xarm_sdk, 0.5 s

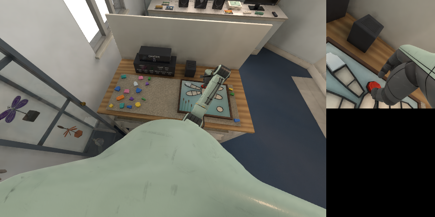R 724 -256 67, 0 -1 -100, 100 -4 0, 16, tips 20 31 148, 21 80 150, 8 52 83, -13 48 75. Camera 94 7 747, 47 5 -88, 12 -99 0
arm.set_servo_cartesian([724.0, -256.3, 66.6, 179.8, 0.3, 87.9])
arm.set_gripper_position(121)
arm.move_thumb(20.1, 30.6, 148.3)
arm.move_index(20.7, 80.4, 149.6)
arm.move_middle(7.9, 51.7, 83.5)
arm.move_ring(-13.5, 48.1, 74.7)

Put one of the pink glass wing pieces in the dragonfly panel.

arm.set_servo_cartesian([730.4, -123.6, 81.2, 179.8, 2.5, 92.9])
arm.set_gripper_position(193)
arm.move_thumb(19.2, 24.6, 148.3)
arm.move_index(19.2, 87.5, 149.6)
arm.move_middle(8.0, 52.4, 89.7)
arm.move_ring(-13.5, 48.1, 79.3)
